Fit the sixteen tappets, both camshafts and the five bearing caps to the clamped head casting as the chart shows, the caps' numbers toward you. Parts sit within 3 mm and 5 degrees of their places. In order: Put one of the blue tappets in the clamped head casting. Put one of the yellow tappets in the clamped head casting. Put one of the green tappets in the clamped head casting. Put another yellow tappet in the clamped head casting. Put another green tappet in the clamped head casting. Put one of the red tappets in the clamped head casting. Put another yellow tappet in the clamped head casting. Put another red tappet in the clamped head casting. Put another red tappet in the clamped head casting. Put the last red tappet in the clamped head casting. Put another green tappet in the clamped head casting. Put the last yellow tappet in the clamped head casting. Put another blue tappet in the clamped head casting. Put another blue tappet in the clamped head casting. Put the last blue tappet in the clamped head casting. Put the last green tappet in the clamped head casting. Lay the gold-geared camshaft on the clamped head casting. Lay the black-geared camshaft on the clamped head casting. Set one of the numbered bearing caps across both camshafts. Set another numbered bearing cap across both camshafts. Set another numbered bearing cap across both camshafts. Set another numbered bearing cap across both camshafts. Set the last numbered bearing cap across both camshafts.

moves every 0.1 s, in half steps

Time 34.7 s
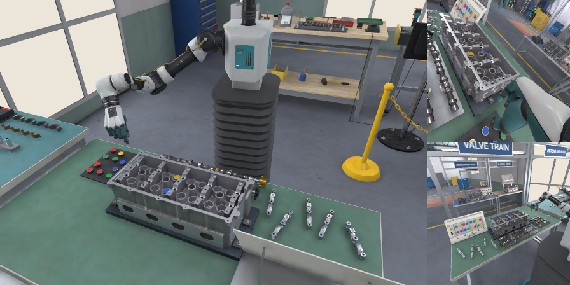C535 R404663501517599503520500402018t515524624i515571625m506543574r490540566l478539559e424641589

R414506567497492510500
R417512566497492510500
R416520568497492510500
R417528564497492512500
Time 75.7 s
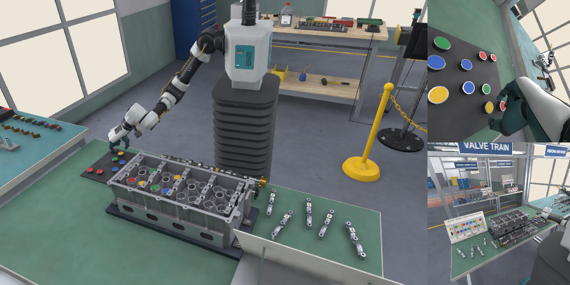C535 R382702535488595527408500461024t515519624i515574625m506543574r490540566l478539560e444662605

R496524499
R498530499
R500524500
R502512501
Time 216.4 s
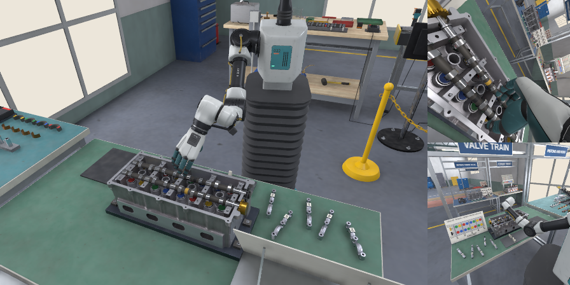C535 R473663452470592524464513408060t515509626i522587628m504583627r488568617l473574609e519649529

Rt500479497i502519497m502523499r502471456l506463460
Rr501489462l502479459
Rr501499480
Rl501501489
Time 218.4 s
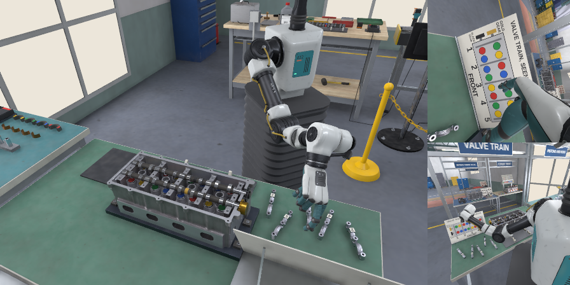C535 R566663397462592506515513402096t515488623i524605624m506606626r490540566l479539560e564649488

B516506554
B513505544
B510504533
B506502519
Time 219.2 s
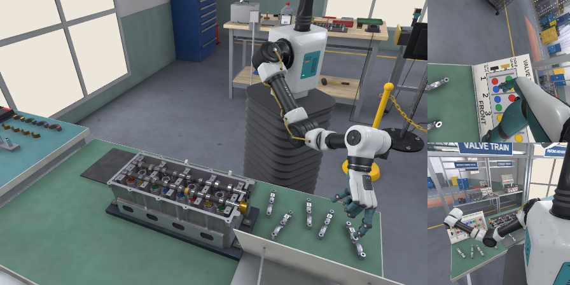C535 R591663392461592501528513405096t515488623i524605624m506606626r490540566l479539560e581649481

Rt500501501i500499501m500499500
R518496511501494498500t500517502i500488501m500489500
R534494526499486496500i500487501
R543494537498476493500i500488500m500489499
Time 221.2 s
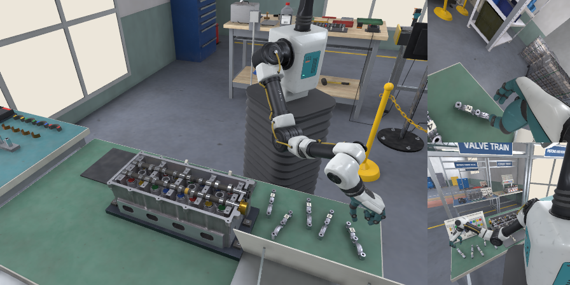C535 R614686407501600495599498486029t515525624i524569625m507569625r490540567l479539560e568657484

R503564503510468494500
R503570503505478497500r500500499
R501566504
R501544504
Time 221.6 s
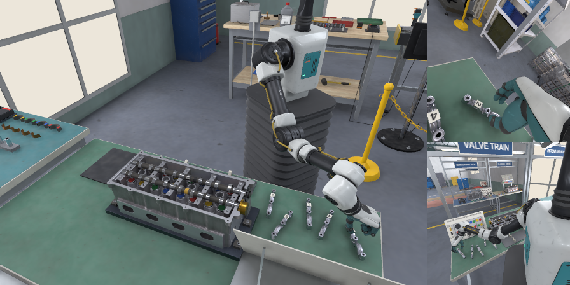C535 R615701408503600500600497499029t515524624i524569625m507569625r490540566l478539560e568654481

hold
R501500502500500500500
hold
hold
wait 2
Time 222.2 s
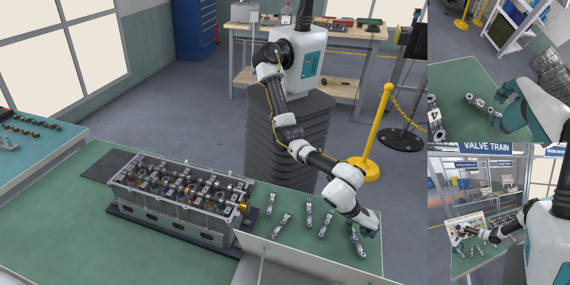C535 R615702408503600500600497499029t515524624i524569625m507569625r490540566l478539560e568654481

R501494502
R502494501
hold
R499496502
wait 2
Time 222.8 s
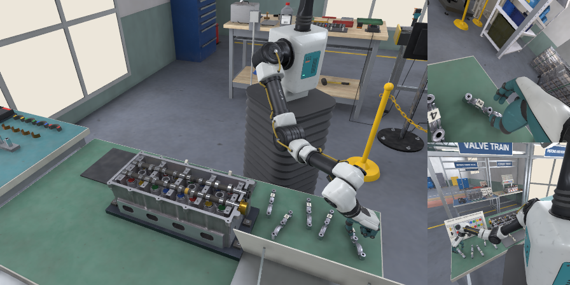C535 R615702407503600500600497499029t515524624i524569625m507569625r490540566l478539560e568654481

R501510502
R503526505500502500500
R503532505
R501526504
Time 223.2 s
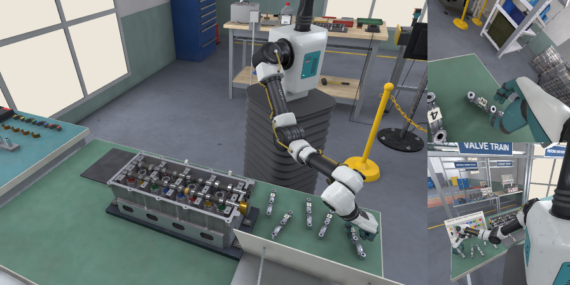C535 R615707408503600500600497498029t515524624i524569625m507569625r490540566l478539560e568654481

R501512502
R501502502
hold
hold
R501498502t500505500i500496500m500496500
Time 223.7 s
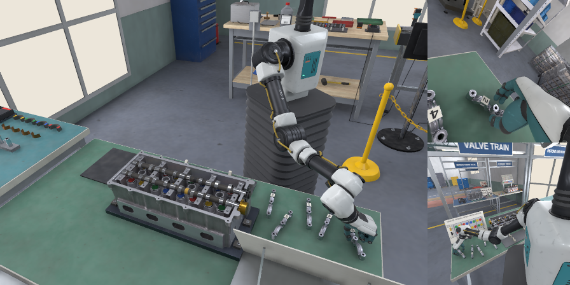C535 R615709408503600500600497498029t515525624i524569625m507569625r490540566l478539560e569654481

R501500502
R501500502i500496500m500496500
Rt500504500i500496500m500496500
Rt500504500i500496500m500496500
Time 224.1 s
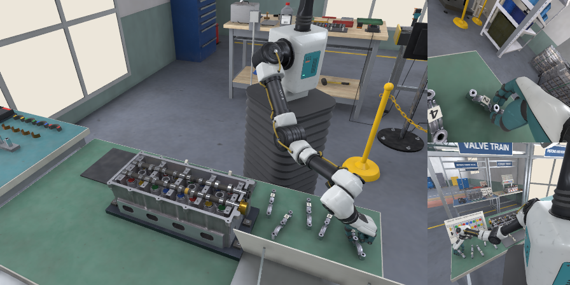C535 R615709408503600500600497498018t515530624i524563625m507563625r490540566l478539560e569654481

Rt500504500i500495500m500496500
Rt500499500i500495500m500495500
Ri500495500m500495500
Rt500503499i500499500m499500500
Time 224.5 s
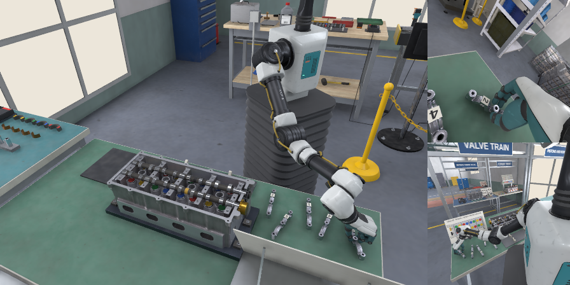C535 R615709408503600500600497498014t515529625i524558626m507558625r490540566l478539560e569654481

Rt501509498i500499499m499500499r500500499l500500499
Rt501514496i499498498m499498498r500500497l501500497
Rt501513496i499496498m500496498
Rt501511497i499494498m500495498r500500497l501501497
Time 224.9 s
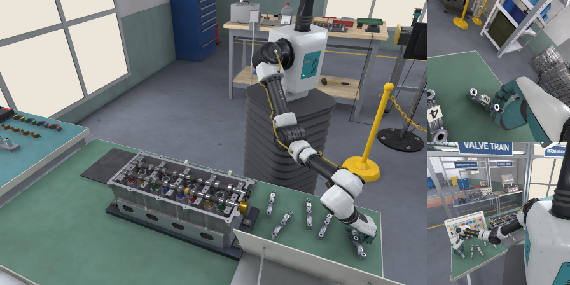C535 R615709408503600500600497498012t515533624i524560625m506560625r491540563l479539557e569654481

Rr500500497
Rl500500498
Rl501498499
hold
Rl501499499
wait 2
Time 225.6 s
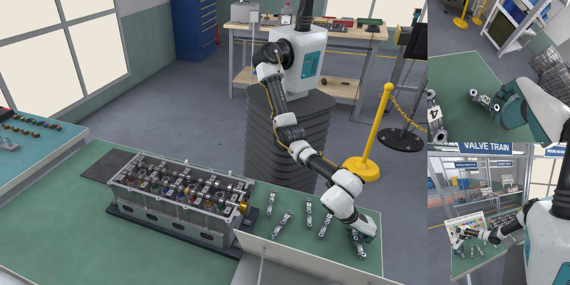C535 R615709408503600500600497498012t515533624i524560625m506560625r491540560l480538554e569654481

hold
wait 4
R499470502
R499442502
R499416502
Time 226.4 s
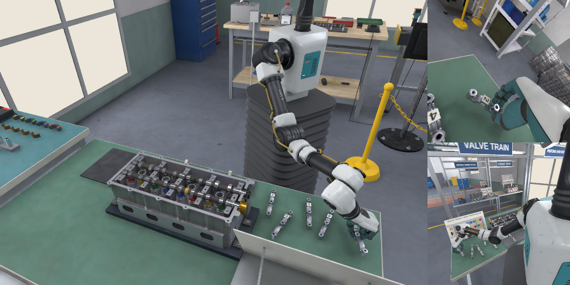C535 R615702408503600500600497498012t515533624i524560625m506560625r491540560l480538554e568654481

R499402504
R499392504
R499390502
R501388502
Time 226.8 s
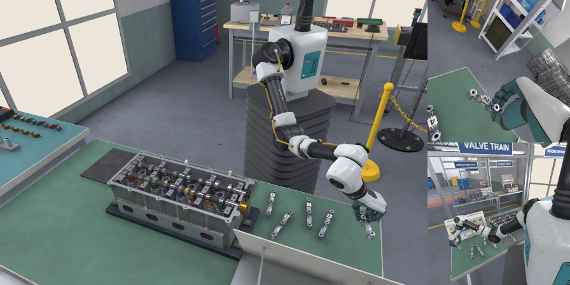C535 R615680408503600499600497498012t515533624i524560625m506560625r491540560l480538554e568653479

R501390502
R501398504
R501414504
R501450504
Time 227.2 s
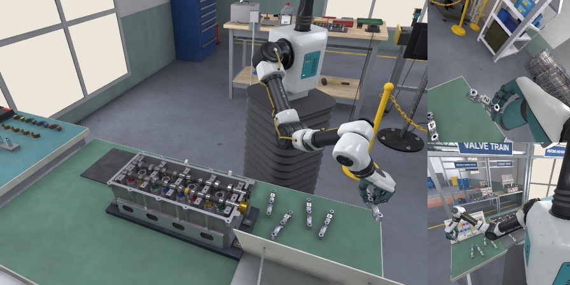C535 R615662408503600500600497498012t515533624i524560625m506560625r491540560l480538554e569647475

R501478502
hold
hold
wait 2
B499500499
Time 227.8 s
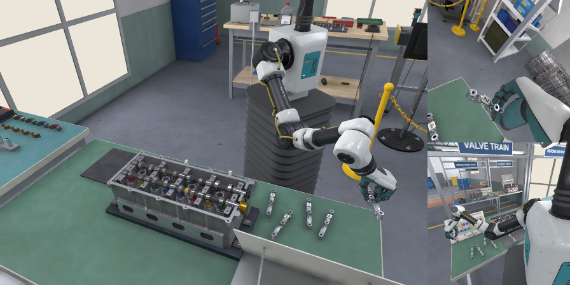C535 R615661408503600500600497498012t515533624i524560625m506560625r491540560l480538554e569646474

B491502493
B476505482
B461508471
B453510465
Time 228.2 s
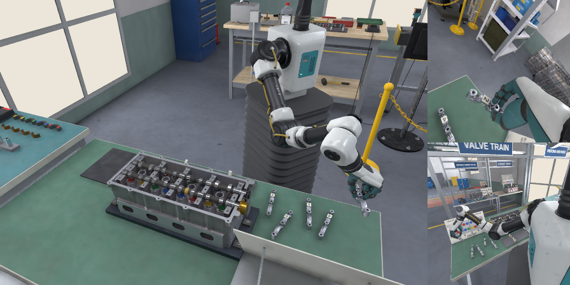C535 R605662414503600500600497493012t515533624i524560625m506560625r491540560l480538554e562647485

B453511465
R502500499500500500500 B459509469
B474506480
hold
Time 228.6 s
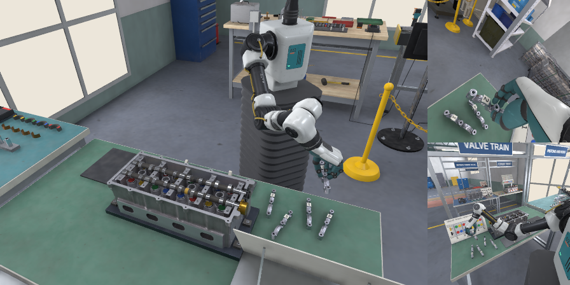C535 R587659434504600498599496484012t515533624i524560625m506560625r491540560l480538554e551646504

hold
hold
hold
hold
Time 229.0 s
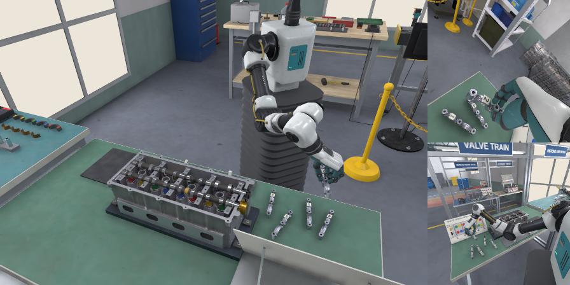C535 R587662430503600500599497484012t515533624i524560625m506560625r491540560l480538554e551646503

hold
hold
hold
hold
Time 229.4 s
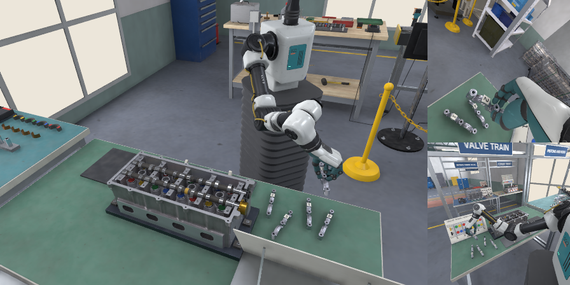C535 R587661432503600499599496484012t515533624i524560625m506560625r491540560l480538554e551646504

hold
R478494504
R450494507
R421496507500504500500
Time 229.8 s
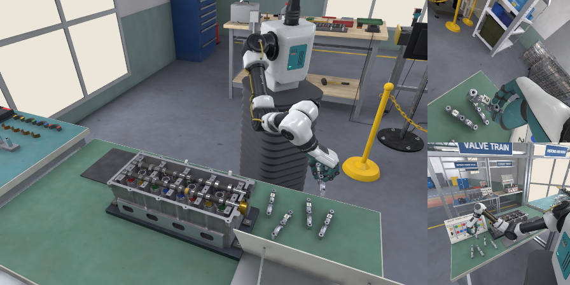C535 R583661432503600499599497484012t515533624i524560625m506560625r491540560l480538554e547647504

R405498506500506500500
R396498508500508500500
R394496507500510500500
R392496507500510500500
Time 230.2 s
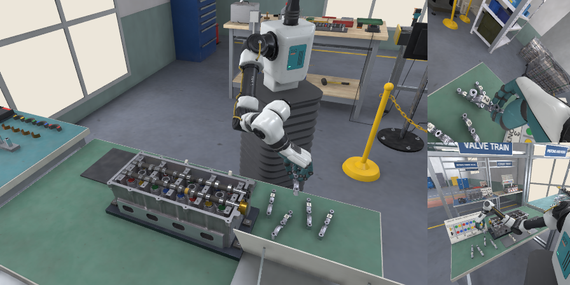C535 R561661433503600499598497479012t515533624i524560625m506560625r491540560l480538554e526648506

R392496507500510500500
R392496507502510501500
R392496507500508500500
R392496507500508500500
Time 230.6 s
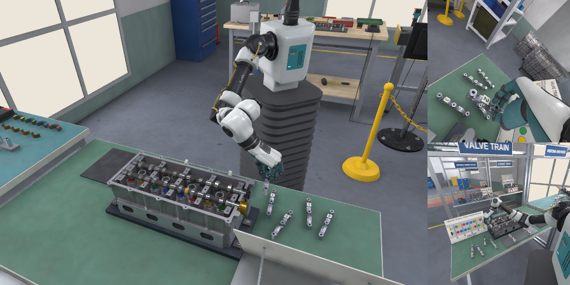C535 R538661434503600499596497472012t515533624i524560625m506560625r491540560l480538554e505643512

R392498507500510500500
R390496506500510500500
R390496506500510500500
R392496507500510500500
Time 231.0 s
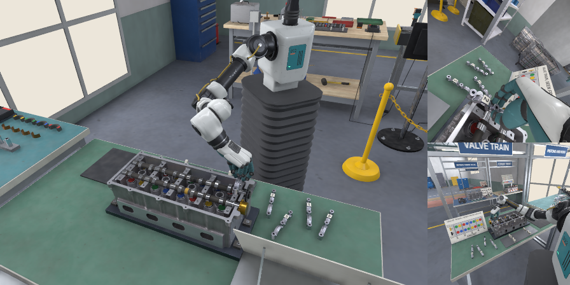C535 R515661435503600499594496465012t515533624i524560625m506560625r491540560l480538554e488633518

R394498507500510500500
R396500506
R403508506499504502500
R432522506
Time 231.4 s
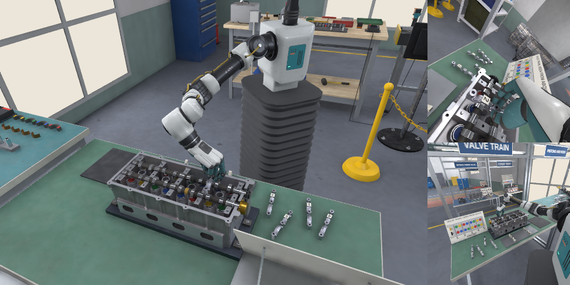C535 R493662436503600498592496461012t515533624i524560625m506560625r491540560l480538554e481625521

R465532505
R491522504
R501506504
hold
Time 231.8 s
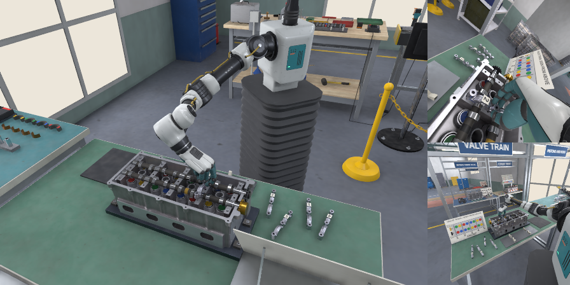C535 R488667436503600498592497460012t515533624i524560625m506560625r491540560l480538554e481626521

hold
hold
hold
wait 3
R501498502499502498500
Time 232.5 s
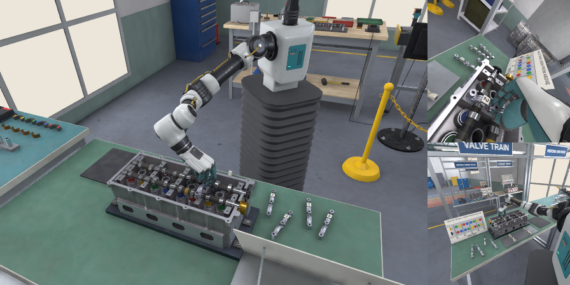C535 R488667436503600498592497460012t515533624i524560625m506560625r491540560l480538554e481626521

R501502502497502495500
R499506504497502495500
R501508504
R503508503
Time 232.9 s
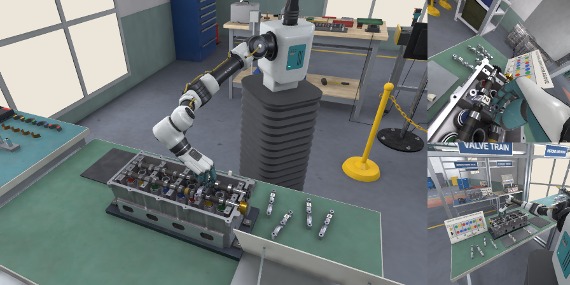C535 R488669436506600497591494459012t515533624i524560625m506560625r491540560l480538554e481626522

R503508503
R501508502
R501510504
hold
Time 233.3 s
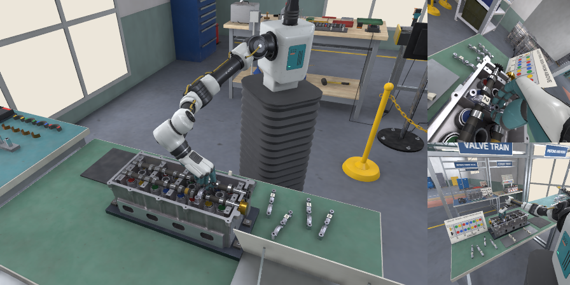C535 R488672436506600497591494459012t515533624i524560625m506560625r491540560l480538554e481627522

hold
R501498502
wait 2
Rt500505499i499497499m500498499
Rt500499500i500499500m500499500
Rt500498500i500502500m500502500
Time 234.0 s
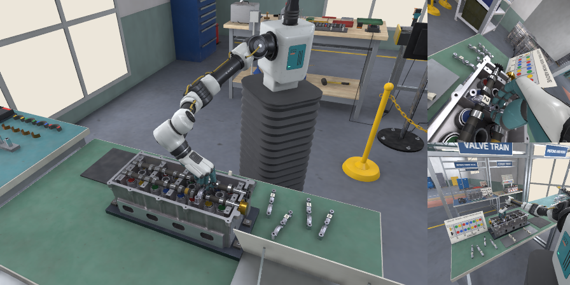C535 R488672436506600497591494459014t515532624i524560625m506560625r491540560l480538554e482627522

Rt500496500i500504500m500504500
Rt500493500i500509500m500508500r500500501l500500501
R503492505t500494500r500500502l500500503
R505466505i500504500
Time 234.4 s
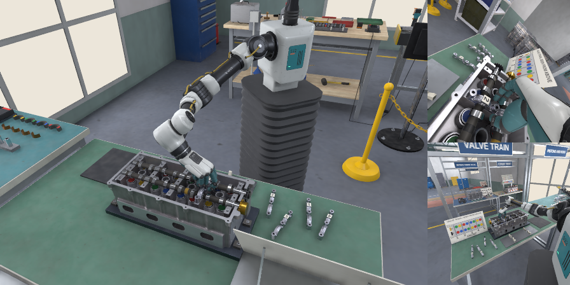C535 R488671436506600497591494459028t515525624i524569625m506568625r491540562l479538556e481627522

R511442505t500499500r499500502l500500503
R545440504r499500502l500501503
R583458507500498500500r500500502l500500501
R608476508500496500500r500500502l500501501
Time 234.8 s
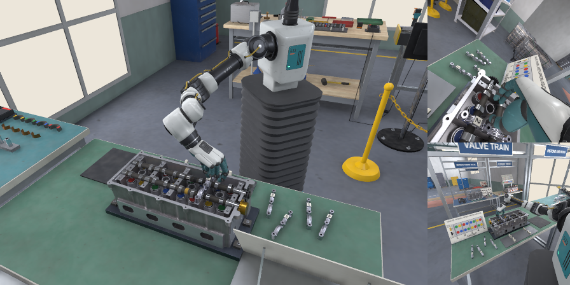C535 R499662437505600497591494460029t515525624i524569625m506569625r490540564l479539559e479625523

R612488507500494500500r500500502
R613494505500494500500
R613496503500494500500
R613496505500494500500
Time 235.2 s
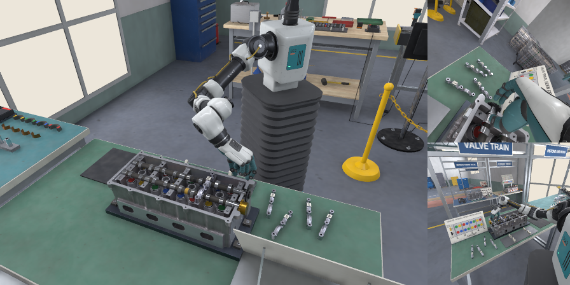C535 R522661437505600497593494464029t515525624i524569625m506569625r490540566l479539559e486634521

R613496505500494500500
R611498505500494500500
R613500505500494500500
R611506505501494502500
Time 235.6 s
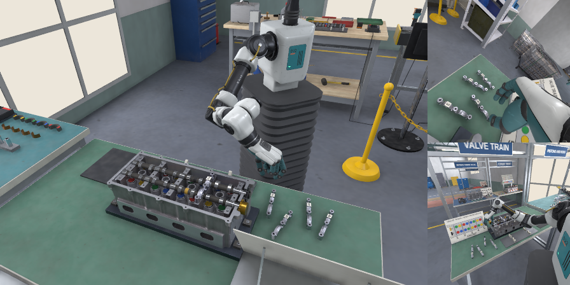C535 R546662437505600498595495468029t515525624i524569625m506569625r490540566l479539559e503645515

R610512506501494502500
R609522506500494500500
R604532507500494500500
R594546506499494502500
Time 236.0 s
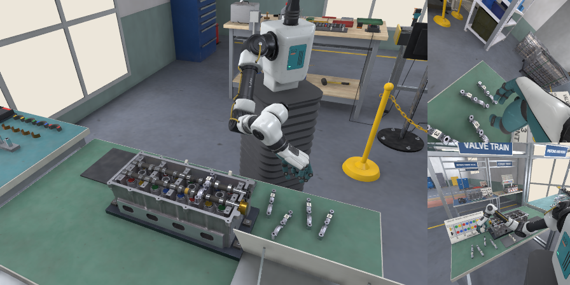C535 R568668438504600499596496472029t515525624i524569625m506569625r490540566l479539559e526654512

R588560504499494502500
R574576504499494502500
R557586504
R541594503498496499500
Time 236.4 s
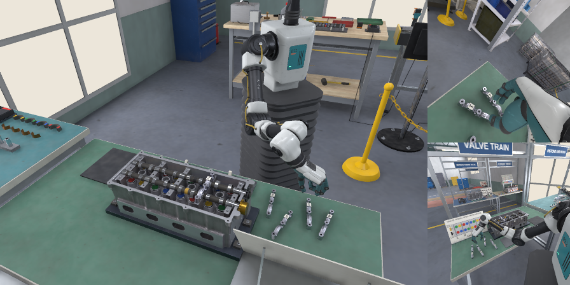C535 R582685438503600499597497475029t515525624i524569625m506569625r490540566l479539559e543659515

R526596503
R512584503
R506564502
R502532501
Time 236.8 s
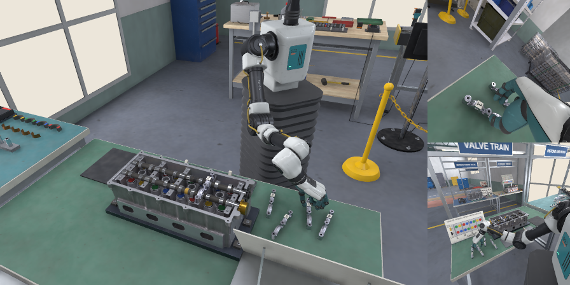C535 R584701438504600499597496477029t515525624i524569625m506569625r490540566l479539559e546662519

R501508502
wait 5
R499496502
hold
hold
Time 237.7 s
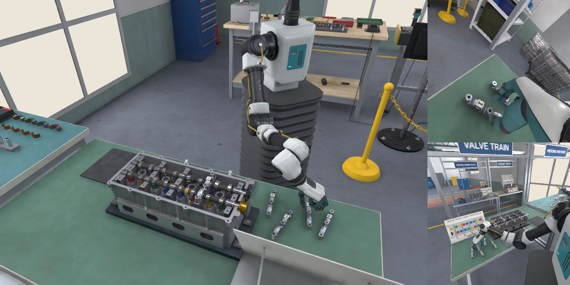C535 R584702438504600499597496477029t515525624i524569625m506569625r490540566l479539559e546662519

hold
R501512502
R502526501
R503532503
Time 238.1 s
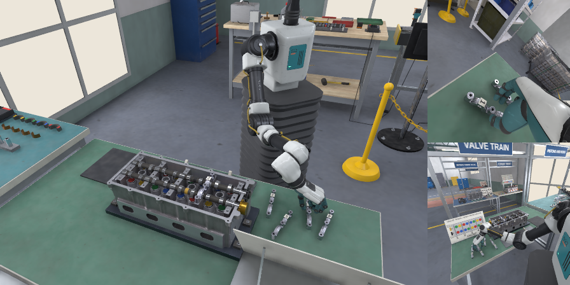C535 R584706438504600499597496477029t515525624i524569625m506569625r490540566l479539559e546662519

R501524502
R501514502
hold
hold
hold
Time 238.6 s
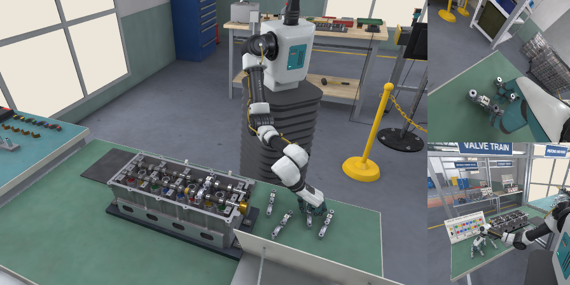C535 R584709438504600499597496477029t515525624i524569625m506569625r490540566l479539559e547662520

R501498502t500505500i500495500m500495500
hold
Ri500495500m500495500
Rt500504500i500495500m500495500
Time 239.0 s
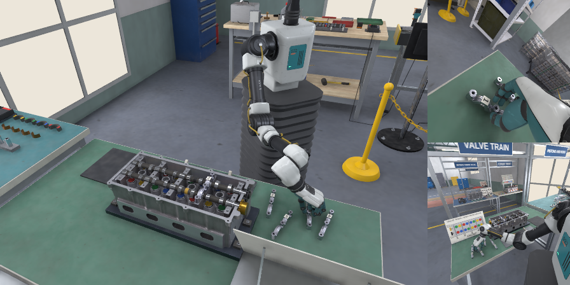C535 R584709438504600499597496477019t515529624i524563625m506563625r490540566l479539559e547662520

Ri500495500m500495500
Rt500504500i500495500m500495500
Rt500498500i500495500m500495500
Rt500502500i499499500m500499500
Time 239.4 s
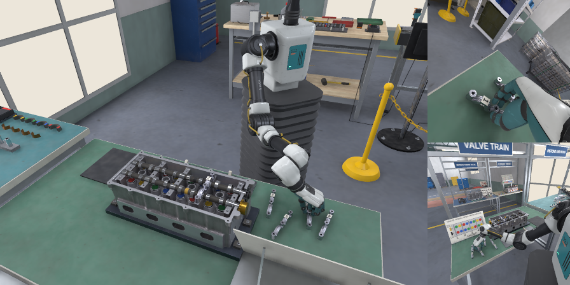C535 R584709438504600499597496477014t515529625i524558626m506558626r490540566l479539559e547662520

Rt501507498i499498499m500498498r500500499l500500499
R499498502t501513497i499497499m500497498r500500497l500500497
Rt501513496i499495498m500495498
Rr500500497l501501497
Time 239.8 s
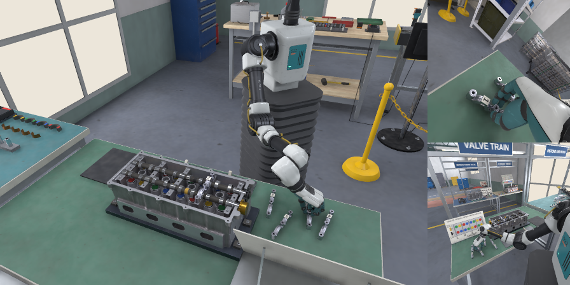C535 R584709438504600499597496477012t515532624i524559626m507559625r490540563l479539557e547662520

Ri499494498m499494498r500500497
Rl501501498
Rr500500497l500500498
Rl501498499
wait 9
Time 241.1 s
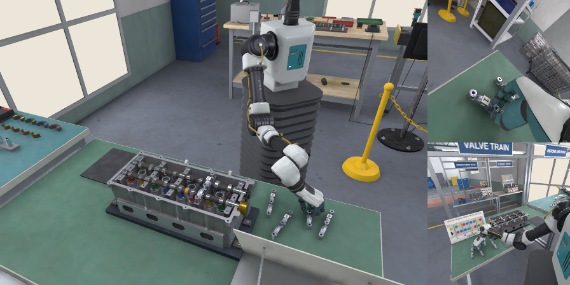C535 R584709438504600499597496477011t515532624i524559625m506559625r490540559l479539554e547662520

R501470502
R499442502
R498410501500502500500
R493394502
